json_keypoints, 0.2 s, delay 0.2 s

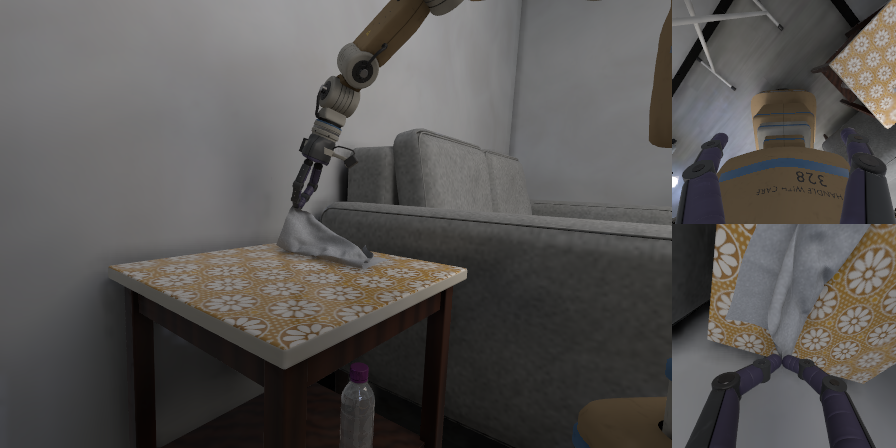R 395 -688 605, 34 -9 -94, 38 92 5, 0, tips 0 -11 145, 0 5 145. L 284 -10 919, 0 0 -100, 0 -100 0, 126, tips 0 75 146, 0 -74 147. Camera 386 98 650, -9 -99 -11, -100 9 3
{"right": {"points": [354.8, -677.5, 717.9, 391.3, -697.3, 604.9, 398.8, -678.8, 605.8], "thumb": [0.0, -10.8, 145.2], "index": [0.0, 5.4, 145.2]}, "left": {"points": [284.5, -9.8, 1038.7, 284.0, -82.8, 918.7, 284.0, 63.3, 918.7], "thumb": [0.0, 74.6, 146.0], "index": [0.0, -74.0, 146.5]}}

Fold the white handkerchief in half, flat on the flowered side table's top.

{"right": {"points": [359.3, -671.5, 726.1, 395.6, -690.9, 612.9, 403.1, -672.4, 613.9], "thumb": [0.0, -9.4, 145.0], "index": [0.0, 3.2, 144.2]}, "left": {"points": [284.2, -9.9, 1038.8, 283.8, -83.0, 918.8, 283.8, 63.1, 918.8]}}
